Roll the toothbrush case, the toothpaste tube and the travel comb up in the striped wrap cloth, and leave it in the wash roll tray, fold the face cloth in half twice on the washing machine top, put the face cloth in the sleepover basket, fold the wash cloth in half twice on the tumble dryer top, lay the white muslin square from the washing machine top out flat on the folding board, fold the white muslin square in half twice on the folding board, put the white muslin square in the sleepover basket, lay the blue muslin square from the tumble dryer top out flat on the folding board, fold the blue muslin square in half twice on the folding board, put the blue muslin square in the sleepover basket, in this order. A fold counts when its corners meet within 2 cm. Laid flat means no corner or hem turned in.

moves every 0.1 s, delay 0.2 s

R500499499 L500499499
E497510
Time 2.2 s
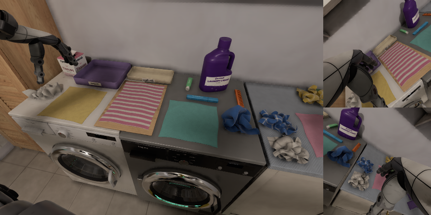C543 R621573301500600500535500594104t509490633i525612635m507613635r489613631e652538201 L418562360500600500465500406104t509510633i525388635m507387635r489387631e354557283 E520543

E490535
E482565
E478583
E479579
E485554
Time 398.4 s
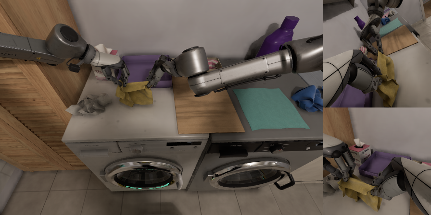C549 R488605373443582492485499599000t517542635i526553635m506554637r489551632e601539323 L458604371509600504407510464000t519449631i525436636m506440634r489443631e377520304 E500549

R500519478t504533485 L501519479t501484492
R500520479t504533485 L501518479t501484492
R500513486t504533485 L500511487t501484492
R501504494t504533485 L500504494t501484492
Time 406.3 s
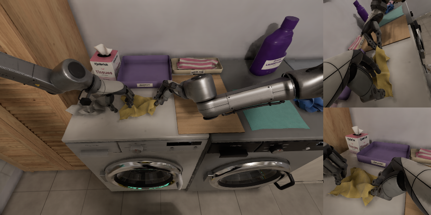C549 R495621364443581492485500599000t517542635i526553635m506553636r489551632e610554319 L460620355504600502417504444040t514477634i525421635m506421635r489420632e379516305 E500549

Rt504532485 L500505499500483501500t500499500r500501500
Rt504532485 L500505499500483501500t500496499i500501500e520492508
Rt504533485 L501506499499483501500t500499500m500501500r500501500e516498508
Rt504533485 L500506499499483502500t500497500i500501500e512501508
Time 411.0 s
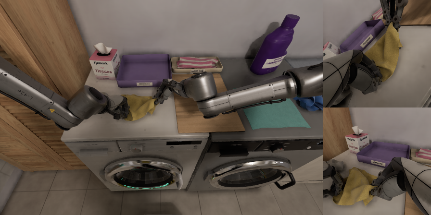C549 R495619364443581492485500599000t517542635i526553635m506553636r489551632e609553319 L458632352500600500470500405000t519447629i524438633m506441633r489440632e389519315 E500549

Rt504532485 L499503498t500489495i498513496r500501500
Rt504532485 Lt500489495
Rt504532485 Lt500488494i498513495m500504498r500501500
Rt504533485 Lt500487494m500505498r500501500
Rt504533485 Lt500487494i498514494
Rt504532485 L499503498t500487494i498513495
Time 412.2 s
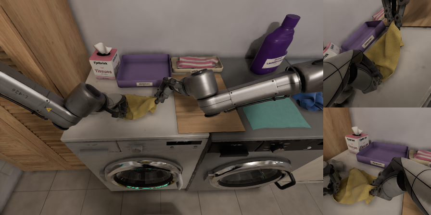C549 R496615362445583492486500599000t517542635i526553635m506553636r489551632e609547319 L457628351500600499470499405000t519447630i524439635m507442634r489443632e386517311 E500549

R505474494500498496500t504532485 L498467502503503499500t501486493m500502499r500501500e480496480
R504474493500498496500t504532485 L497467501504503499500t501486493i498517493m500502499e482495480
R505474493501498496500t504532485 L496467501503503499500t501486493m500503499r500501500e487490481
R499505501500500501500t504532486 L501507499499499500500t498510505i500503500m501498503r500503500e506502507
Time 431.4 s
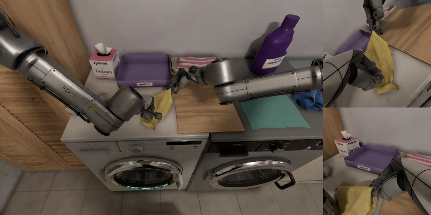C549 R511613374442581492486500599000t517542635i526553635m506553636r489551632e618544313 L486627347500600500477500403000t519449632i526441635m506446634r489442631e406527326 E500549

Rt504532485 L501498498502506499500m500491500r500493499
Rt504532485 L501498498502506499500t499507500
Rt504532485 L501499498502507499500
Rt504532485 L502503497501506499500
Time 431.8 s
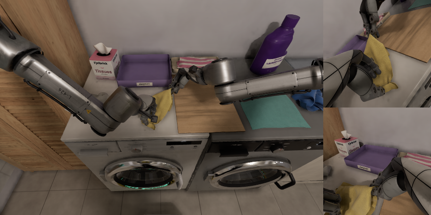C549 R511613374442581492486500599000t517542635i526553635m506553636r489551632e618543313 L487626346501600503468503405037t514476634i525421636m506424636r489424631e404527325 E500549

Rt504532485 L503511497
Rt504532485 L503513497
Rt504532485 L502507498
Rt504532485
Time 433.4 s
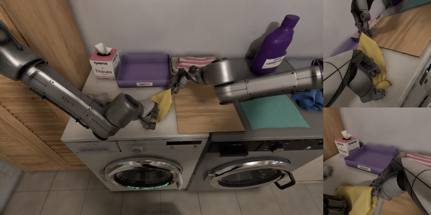C549 R511613374442581492486500599000t517542635i526553635m506553636r489551632e618544313 L489632346503600504461504408041t514477634i525420636m506421636r489420631e403534326 E500549

Rt504532485 Lt500501501
Rt504532485 L499503499
Rt504532485 Lt500501500
Rt504532485 L499503499
Rt504532485
Rt504532485
Rt504532485 L499503499500500501500
Rt504532485 L499503499499500501500
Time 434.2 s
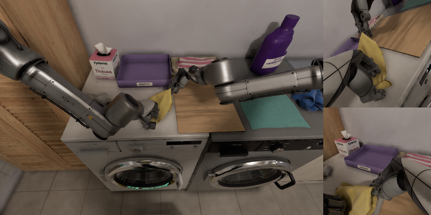C549 R511613374442581492486500599000t517542635i526553635m506553636r489551632e618543313 L489632346503600503461504408042t514478634i525420636m506421636r489420631e403534326 E500549

Rt504532485
Rt504532485
Rt504532485
Rt504532485
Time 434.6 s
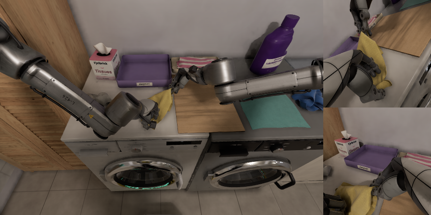C549 R511613374442581492486500599000t517542635i526553635m506553636r489551632e618543313 L489632346502600502461502408041t514478634i525420636m506421636r489420631e404533326 E500549

Rt504532485
Rt504532485 Lt500502501
Rt504532485
Rt504532485
Rt504532485
Rt504532485 Lt500499501i500503500m500502500r500502500
Rt504532485 L499503498t500496499i499504499r500505500
Rt504532485 L498503497t501490498i499507499m500504499r500507500
Rt504532485 L498503497t501484496i499509498m500505498r500506500
Rt504532485 L499502497t501481496i499509498m500506498
Rt504532485 L499502497t501485496i500508498m500505499r500503500
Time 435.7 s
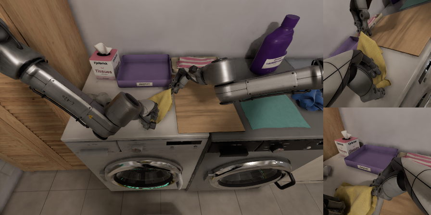C549 R511613374442581492486500599000t517542635i526553635m506553636r489551632e618543313 L488632345501600502460502408033t515474633i524426635m506424635r489426631e404533326 E500549

Rt504532485 L499501496t500491498i500506499m500504500r500503500
Rt504532485 L498501496t499494499i500505500m500504500r500504500
Rt504532485 L498502496t499496500i500504500m500503500
Rt504532485 L498503496t499496499i500504499m500504500r500504500
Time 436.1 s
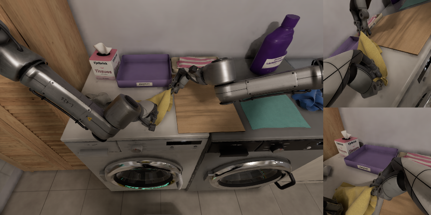C549 R511613374442581492486500599000t517542635i526553635m506553636r489551632e618543313 L488633344502600503461503408006t518456630i524436633m506430633r489430631e403534326 E500549

Rt504532485 L498503496t499497499i500504499m500504500r500504500
Rt504533485 Lt499499500i500502500
Rt504533485 Lt498502502i500501501m500501501r500502500
Rt504532485 Lt498504502i500500501m500500501r500502500
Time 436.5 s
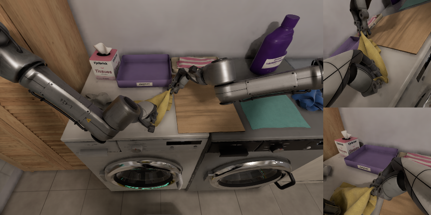C549 R511613374442581492486500599000t517542635i526553635m506553636r489551632e618544313 L488633343502600503461504408001t518453630i524438633m506435633r489435631e403535326 E500549

Rt504532485 Lt498505502i500499501r500502500
Rt504532485 Lt498505502r500503500
Rt504533485 Lt499506502i500498501m500499501
Rt504533485
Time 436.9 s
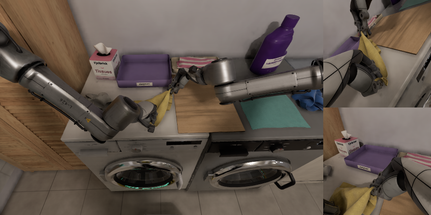C549 R511613374442581492486500599000t517542635i526553635m506553636r489551632e618544313 L488633343502600503461504408004t518457632i524438634m506435634r489438631e403535326 E500549

Rt504532485 L499503498m500500501
Rt504532485 L499502498t499503501i500500501
Rt504532485 Lt499497499i500503500m500502500
Rt504533485 Lt500490497i499507498m500504499
Rt504533485 L499502498t500489497r500501500
Rt504532485 L499501498t500491497i499506498m500504499
Rt504532485 Lt500489496i499508498m500504499r500502500
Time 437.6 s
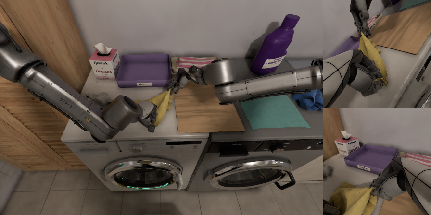C549 R511613374442581492486500599000t517542635i526553635m506553636r489551632e618544313 L488632343502600503461504408001t518455632i524439634m506437634r489439631e403534326 E500549

Rt504532485 Lt500489495i499509497
Rt504533485 Lt500489495m500503499r500502500
Rt504533485 Lt501488495i499509497
Rt504532485 Lt500488496
Rt504532485 Lt501488496
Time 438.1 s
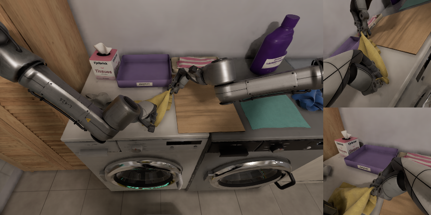C549 R511613374442581492486500599000t517542635i526553635m506553636r489551632e618543313 L488632343502600503461503408000t518454632i524439634m506440634r489442631e403534326 E500549

Rt504532485 Lt501488495i499510497m500503499r500501500
Rt504533485 L499502499t501488495
Rt504533485 Lt501487495
Rt504532485 Lt501487495i499510496m500504499r500501500
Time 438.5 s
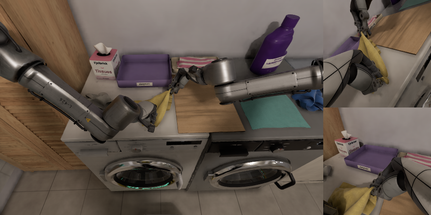C549 R511613374442581492486500599000t517542635i526553635m506553636r489551632e618544313 L488632343502600503461504408000t518454632i524440635m506441634r489443631e403534326 E500549

Rt504532485 Lt501487495
R499498498t504532485 L498500500t501487495
R497494493t504533485 L494492504498503501500t501486494i498510496
R495490488t504533485 L490483508498507502500t501486494r500501500
R494486486500499499500t504532485 L489476509498509501500t501486494
R493485487t504532485 L488475509499509500500t501486494e486472486
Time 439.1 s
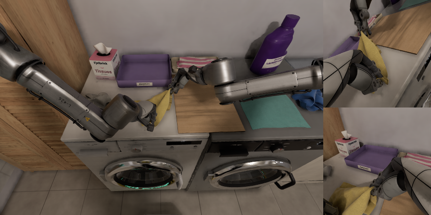C549 R511612373442581492486500599000t517542635i526553635m506553636r489551632e618543313 L487631344501600502459502409000t518454632i525440635m507441635r489444631e401532325 E500549

R493484488500498498500t504532485 L485477508500509499500t501486494e483475484
R494485489500498498500t504532485 L484478507502510499500t501486494
R494484490501498498500t504532485 L483478507502511498500t501486494
R494484491501498498500t504532485 L483478507502510498500t501486494
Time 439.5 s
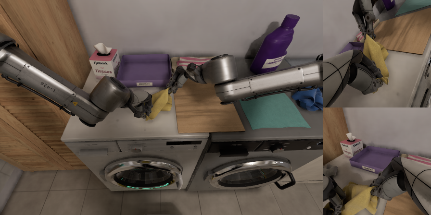C549 R508607368444582491484500599000t517542635i526553635m506553636r489551632e618538313 L482622348501600500447501415000t518454632i525440635m507441634r489445631e395521319 E500549

R494484491500498498500t504532485 L483477507502510498500t501487494
R494484491500498498500t504532485 L484478506502510498500t501487494
R494483492t504532485 L484479506502510499500t501486494
R494482493500500499500t504532485e493481501 L484478507502510499500t501486495
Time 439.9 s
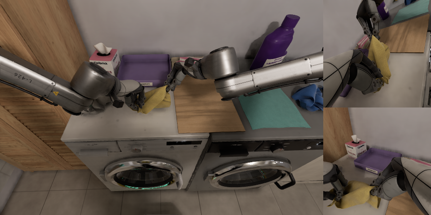C549 R506600364446584490482500598000t517542635i526553635m506553636r489551632e617532313 L475613351504600503435505424000t518454632i525440635m507441634r489445631e386514310 E500549

R494482494500500499500t504532485 L485477507501510498500t501486495
R493482494t504532485 L485477505501510498500t501486494
R494483494500500499500t504532485 L486477502501509499500t501486494i498511496
R494482494t504532485 L488475500500508500500t501486494
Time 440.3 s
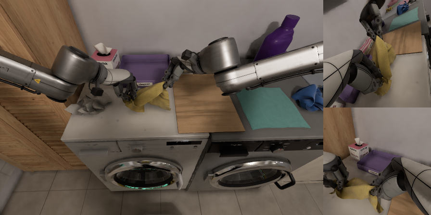C549 R503593362448585490481500598000t517542635i526553635m506553636r489551632e615524313 L469604355507600505424509435000t518454632i525440635m507441635r489445631e380507302 E500549

R495482493500500498500t504532485 L488474500500508501500t501486494
R495482493t504532485 L490473500500508500500t501486494m500504498
R494482494501500499500t504532486 L490474500500508500500t501486494e505482489
R494483494t504532486 L489475500499508501500t501486494e501488490
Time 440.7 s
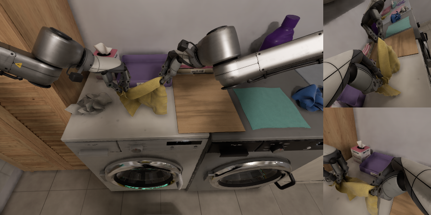C549 R501586360449586490481500598000t517542635i526553635m506553636r489551632e613518312 L463594355508599505417510446000t518454632i525440635m507441635r489445631e380497295 E500549

R494483494500500499500t504532485 L487476500499507501500t501486494e499492491
R494482494500500499500t504532485 L488475500499507501500t501486494e498493491
R494482494t504532485 L488474499499508500500t501486494e497495492
R495484494500500499500t504532485 L490476499499508500500t501486494e497498494
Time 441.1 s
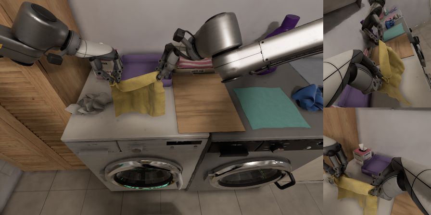C549 R498579358450586490481500598000t517542635i526553635m506553636r489551632e610511311 L458583356509599505411510455000t518454632i525440635m507441635r489445631e380491289 E500549

R497490496t504532485 L494485499t501486494e498500498
Rt504532486 Lt501486494
Rt504532486 Lt501486494
Rt504532485 Lt501486494
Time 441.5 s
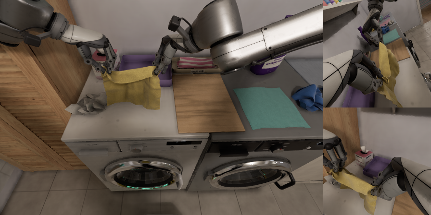C549 R496573356451587490481500598000t517542635i526553635m506553636r489551632e608506310 L454574356509600503407510464000t518454632i525440635m507441635r489445631e378489285 E500549

Rt504532485 Lt501486494
Rt504532485 Lt501486494
R501499498t504532485 L502499498t501486494
R501499498t504532485 Lt501486494
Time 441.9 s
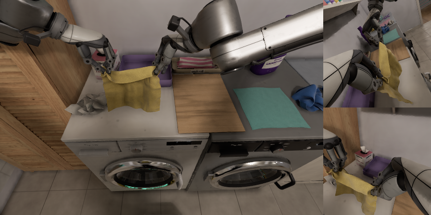C549 R496574356451587490481500598000t517542635i526553635m506553636r489551632e608506310 L454574356509600503407510464000t518454632i525440635m507441635r489445631e378489285 E500549

Rt504532486 Lt501486494
Rt504532486 Lt501486494
Rt504532485 Lt501486494
Rt504532485 Lt501486494
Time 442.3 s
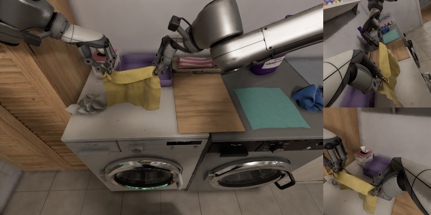C549 R496573356451587490481500598000t517542635i526553635m506553636r489551632e608506310 L454574356509600503407510464000t518454632i525440635m507441635r489445631e378489285 E500549

Rt504532485 Lt501486494
Rt504532485 Lt501486494
Rt504532485 Lt501486494
Rt504532486 Lt501486494
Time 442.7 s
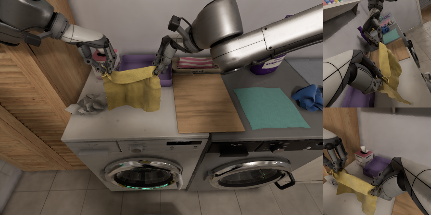C549 R496573356451587490481500598000t517542635i526553635m506553636r489551632e608506310 L454574356509600503407510464000t518454632i525440635m507441635r489445631e378489285 E500549

Rt504532486 Lt501486494
Rt504532485 Lt501486494
Rt504532485 Lt501486494
Rt504532485 Lt501486494
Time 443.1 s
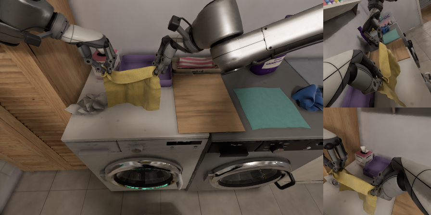C549 R496573356451587490481500598000t517542635i526553635m506553636r489551632e608506310 L454574356509600503407510464000t518454632i525440635m507441635r489445631e378489285 E500549

Rt504532485 Lt501486494
Rt504532485 Lt501486494
Rt504532486 Lt501486494
Rt504532486 Lt501486494
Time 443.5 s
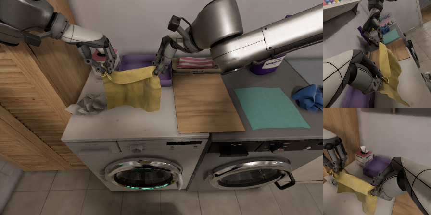C549 R496573356451587490481500598000t517542635i526553635m506553636r489551632e608506310 L454574356509600503407510464000t518454632i525440635m507441635r489445631e378489285 E500549

Rt504532485 Lt501486494
Rt504532485 Lt501486494
Rt504532485 Lt501486494
Rt504532485 Lt501486494
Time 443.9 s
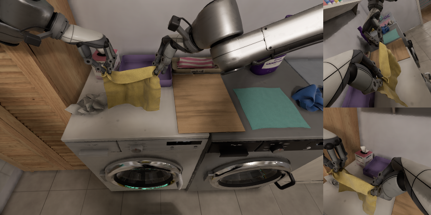C549 R496573356451587490481500598000t517542635i526553635m506553636r489551632e608506310 L454574356509600503407510464000t518454632i525440635m507441635r489445631e378489285 E500549

Rt504532485 Lt501486494
Rt504532486 Lt501486494
Rt504532486 Lt501486494
Rt504532485 Lt501486494
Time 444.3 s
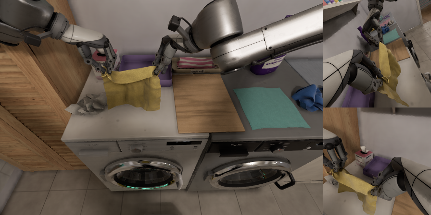C549 R496573356451587490481500598000t517542635i526553635m506553636r489551632e608506310 L454574356509600503407510464000t518454632i525440635m507441635r489445631e378489285 E500549

Rt504532485 Lt501486494
Rt504532485 Lt501486494
Rt504532485 Lt501486494
Rt504532485 Lt501486494
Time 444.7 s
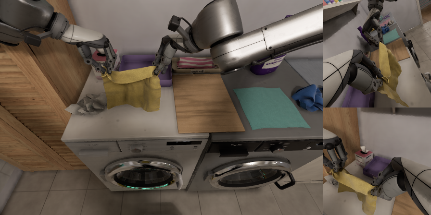C549 R496573356451587490481500598000t517542635i526553635m506553636r489551632e608506310 L454574356509600503407510464000t518454632i525440635m507441635r489445631e378489285 E500549

Rt504532486 Lt501486494
Rt504532486 Lt501486494
Rt504532485 Lt501486494
Rt504532485 Lt501486494
